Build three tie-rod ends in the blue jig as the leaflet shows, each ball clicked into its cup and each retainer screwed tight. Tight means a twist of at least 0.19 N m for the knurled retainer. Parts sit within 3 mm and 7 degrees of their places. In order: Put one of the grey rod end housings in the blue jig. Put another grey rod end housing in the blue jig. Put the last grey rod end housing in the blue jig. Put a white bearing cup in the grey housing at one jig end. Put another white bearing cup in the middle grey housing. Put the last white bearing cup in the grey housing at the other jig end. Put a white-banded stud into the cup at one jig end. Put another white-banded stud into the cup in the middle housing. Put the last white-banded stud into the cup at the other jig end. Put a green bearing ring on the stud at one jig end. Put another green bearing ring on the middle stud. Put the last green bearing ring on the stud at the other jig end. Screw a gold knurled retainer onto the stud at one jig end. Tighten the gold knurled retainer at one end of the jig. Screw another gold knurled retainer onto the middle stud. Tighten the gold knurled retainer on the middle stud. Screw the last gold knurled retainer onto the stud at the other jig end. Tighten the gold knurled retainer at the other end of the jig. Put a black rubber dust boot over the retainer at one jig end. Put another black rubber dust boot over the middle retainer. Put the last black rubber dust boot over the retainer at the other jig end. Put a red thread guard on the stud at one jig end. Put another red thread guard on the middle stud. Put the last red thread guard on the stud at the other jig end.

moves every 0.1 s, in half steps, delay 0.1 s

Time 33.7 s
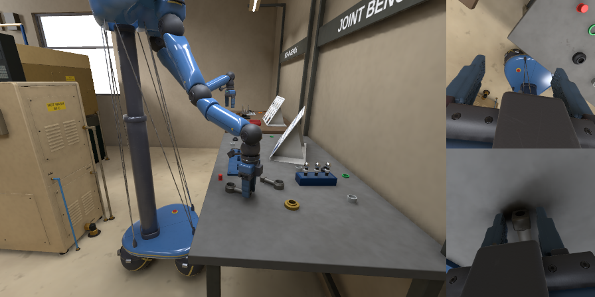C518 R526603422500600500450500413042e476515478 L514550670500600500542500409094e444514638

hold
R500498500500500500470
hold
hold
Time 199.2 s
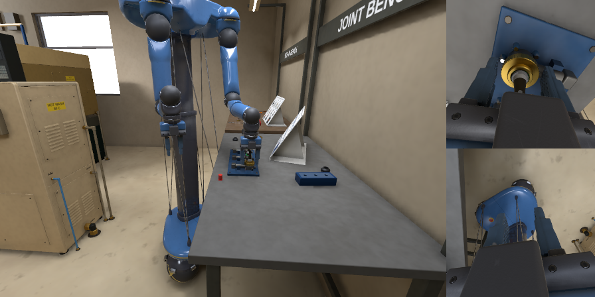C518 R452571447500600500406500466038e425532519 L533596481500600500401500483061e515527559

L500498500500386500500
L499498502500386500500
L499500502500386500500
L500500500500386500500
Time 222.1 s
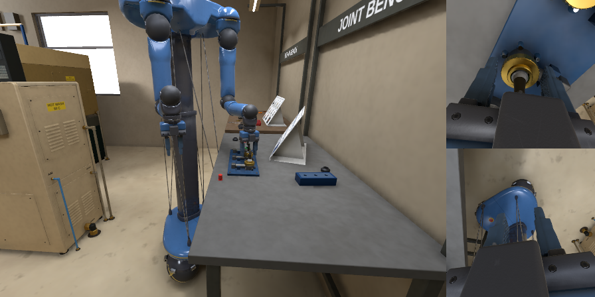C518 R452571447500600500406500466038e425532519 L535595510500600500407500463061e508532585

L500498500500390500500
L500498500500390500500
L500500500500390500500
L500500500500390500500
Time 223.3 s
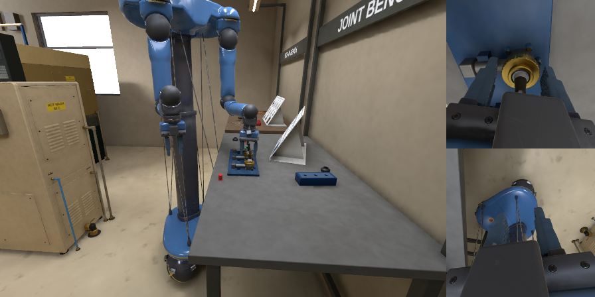C518 R452571447500600500406500466038e425532519 L535595510500600500597500477061e508532585

L500500500500460500460
L500500500500490500460
hold
hold
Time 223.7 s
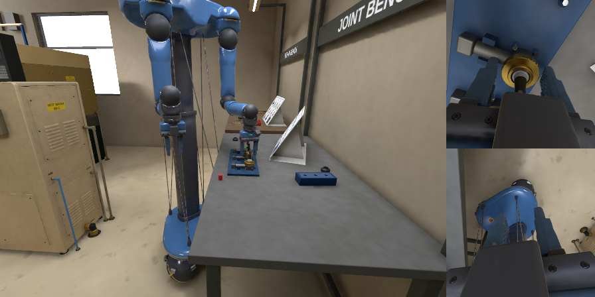C518 R452571447500600500406500466038e425532519 L535595510500600500599500516061e508532585

L500500500500502500460
L500500500500502500490
L500500500500500500490
L500500500500500500490
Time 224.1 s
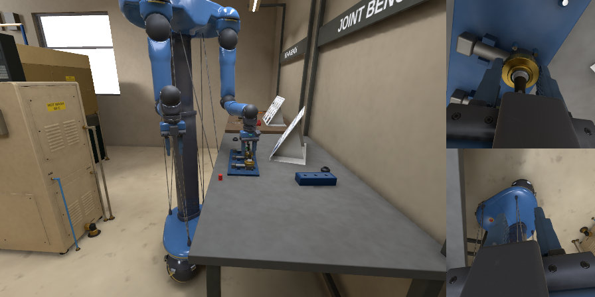C518 R452571447500600500406500466038e425532519 L535595510500600500599500516048e508532585

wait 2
L500500500500546500500
L500500500500594500500
L500500500500610500500
L500500500500610500500
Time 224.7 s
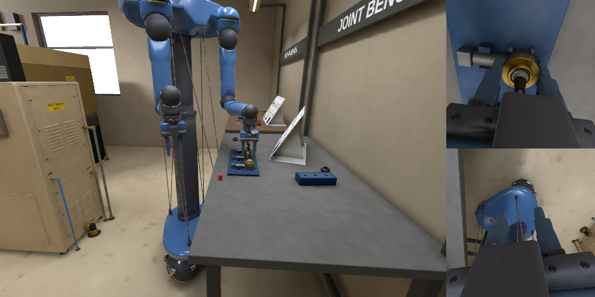C518 R452571447500600500406500466038e425532519 L535595510500600500598500481048e508532585

L500500500500610500500
L500500500500610500500
L500500500500610500500
L499500502500610500500
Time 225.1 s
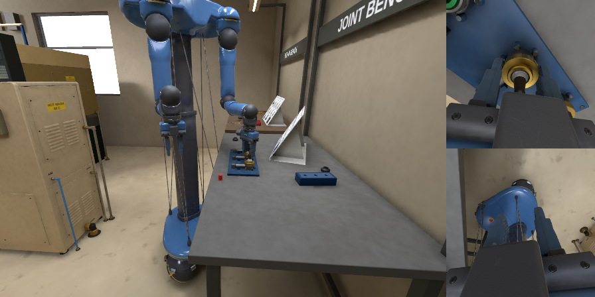C518 R452571447500600500406500466038e425532519 L535595510500600500551500414048e508532585

L499500502500610500500
L500500500500610500500
L500500500500610500500
L499500502500610500500
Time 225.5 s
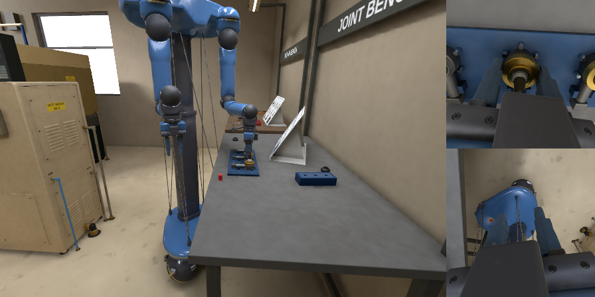C518 R452571447500600500406500466038e425532519 L535595510500600500469500405048e508532585

L499500502502610501500
L499500502502610501500
L500500500500610500500
L500500500500610500500
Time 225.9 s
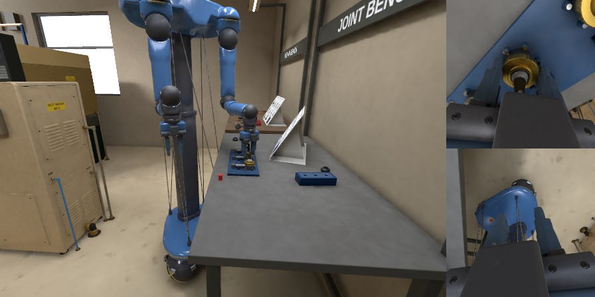C518 R452571447500600500406500466038e425532519 L535595510500600500409500460048e508532585

L500500500500610500500
L502500501500610500500
L502500501500610500500
L500500500500610500500
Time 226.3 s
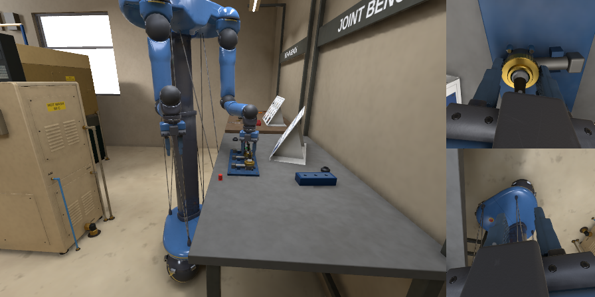C518 R451571447500600500406500466038e425532519 L535595510500600500409500541048e508532585

L500500500500610500500
L500500500500610500500
L500500500500610500500
L500500500500610500500
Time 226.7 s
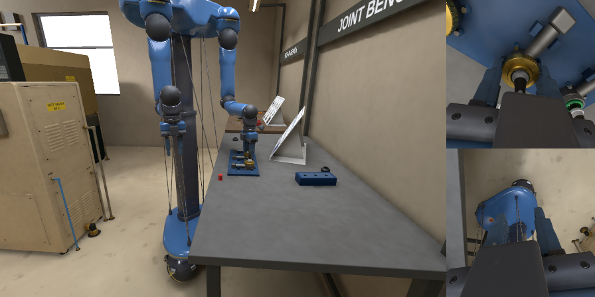C518 R452571447500600500406500466038e425532519 L535595510500600500470500596048e508532585

L500500500500610500500
L500500500500610500500
L500500500500610500500
L500500500500602500500
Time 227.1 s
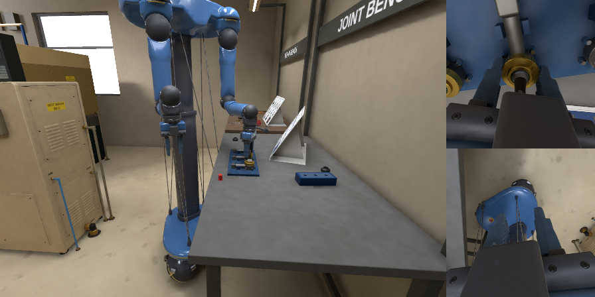C518 R452571447500600500406500466038e425532519 L535595510500600500552500586048e508532585

L500500500500564500500
hold
hold
L500500500500500500500
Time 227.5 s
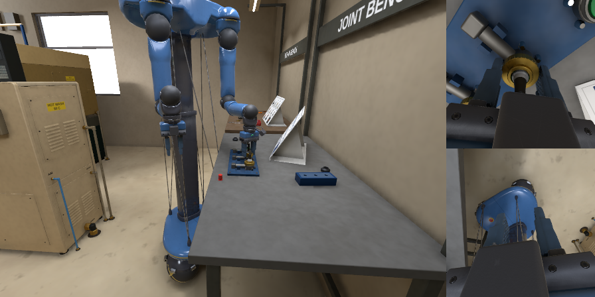C518 R452571447500600500406500466038e425532519 L535595510500600500586500551048e508532585

L500500500500500500514
L500500500500500500513
hold
hold
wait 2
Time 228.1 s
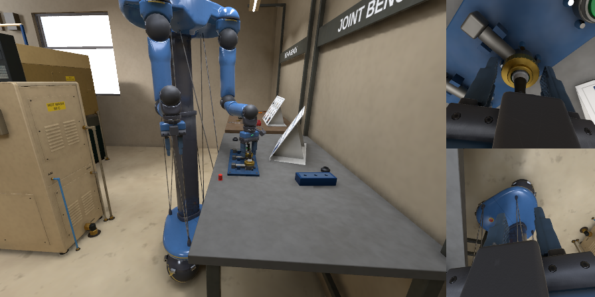C518 R452571447500600500406500466038e425532519 L535595510500600500586500551061e508532585

L500500500500492500500
L500500500500454500500
L500500500500412500500
L500498500500394500500
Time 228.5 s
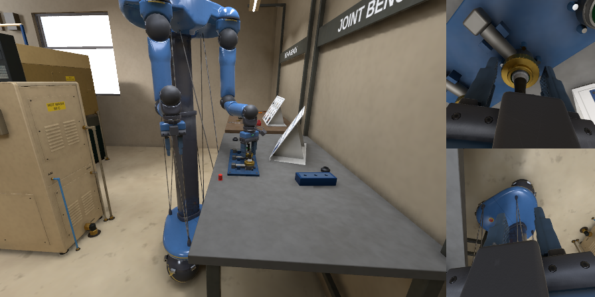C518 R452571447500600500406500466038e425532519 L535595510500600500577500563061e508532585

L500498500500390500500
L500500500500390500500
L500500500500390500500
L499500502500390500500
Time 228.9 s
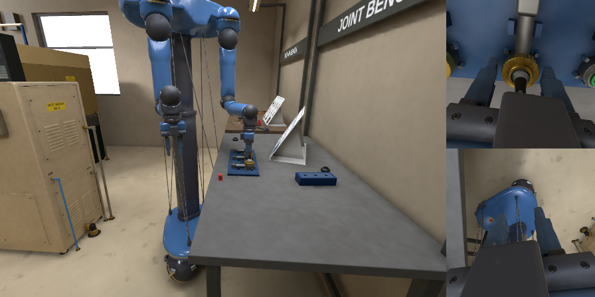C518 R452571447500600500406500466038e425532519 L535595510500600500506500600061e508532585

L499500502500390500500
L500500500500390500500
L500500500500390500500
L500500500500390500500
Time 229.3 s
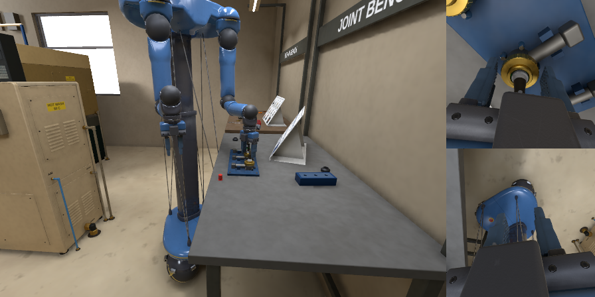C518 R452571447500600500406500466038e425532519 L535595510500600500429500570061e508532586

L500500500502390501500
L500498500500390500500
L500498500500392500500
L500500500500390500500
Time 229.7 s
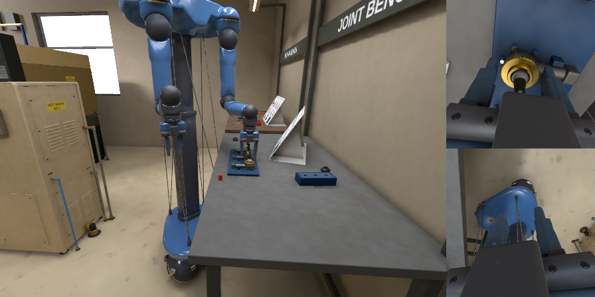C518 R452571447500600500406500466038e425532519 L535595510500600500400500494061e508532585

L500500500500390500500
L500500500500390500500
L500498500500390500500
L500498500500390500500
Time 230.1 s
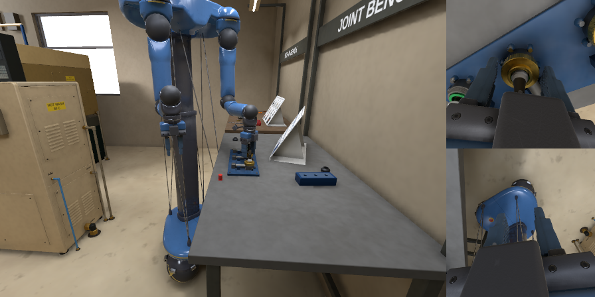C518 R452571447500600500406500466038e425532519 L535595510500600500438501421061e508532585

L500500500500392500500
L500500500500392500500
L500500500498390499500
L500500500498390499500
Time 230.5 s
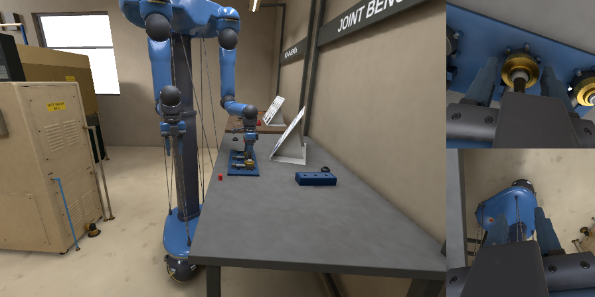C518 R452571447500600500406500466038e425532519 L535595510500600501517501401061e508532585

L499500502500390500500
L500498500500390500500
L500498500500390500500
L500498500500390500500
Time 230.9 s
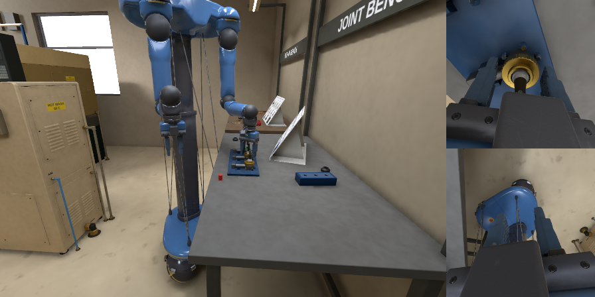C518 R452571447500600500406500466038e425532519 L535595510500600500585500448061e508532585

L500498500500398500460
L500500500500438500460
L500502500500478500460
hold
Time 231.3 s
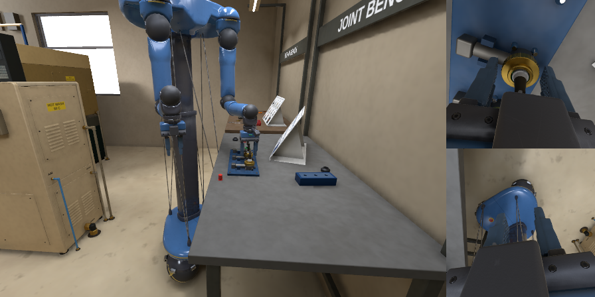C518 R452571447500600500406500466038e425532519 L535595510500600500599500514061e508532585

hold
L500498500500502500460
L500498500500502500490
L500498500500500500490
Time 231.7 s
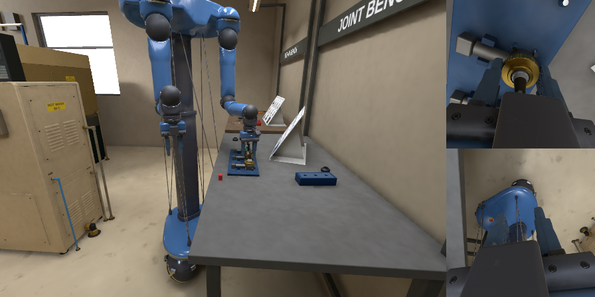C518 R452571447500600500406500466038e425532519 L535595510500600500599500515049e508532585

L500498500500500500490
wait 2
L500498500500546500500
L500500500500594500500
L500500500500610500500
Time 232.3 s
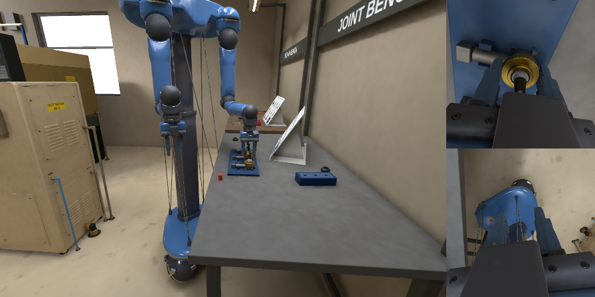C518 R452571447500600500406500466038e425532519 L535595510500600500600500491049e508532585

L500500500500610500500
L500500500500610500500
L500500500500610500500
L499500502500610500500
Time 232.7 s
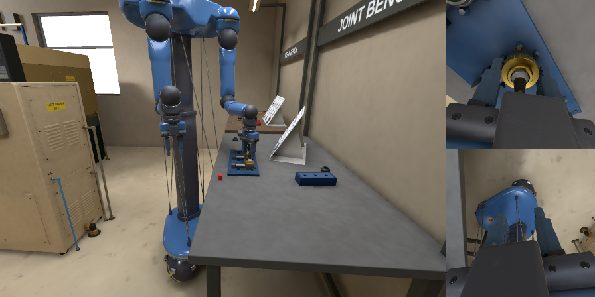C518 R452571447500600500406500466038e425532519 L535595510500600500559500419049e508532585

L499500502500610500500
L500500500500610500500
L500500500500610500500
L500500500500610500500
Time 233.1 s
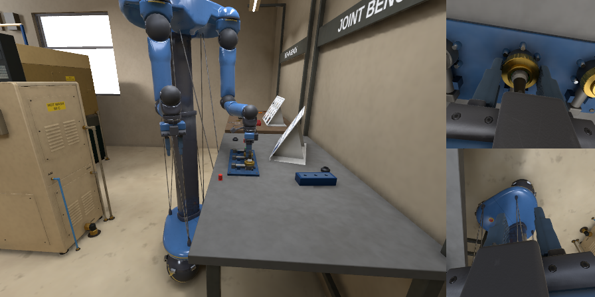C518 R452571447500600500406500466038e425532519 L535595510501600500479500402049e508532585

L500500500500610500500
L499500502500610500500
L499500502502610501500
L499500502502610501500
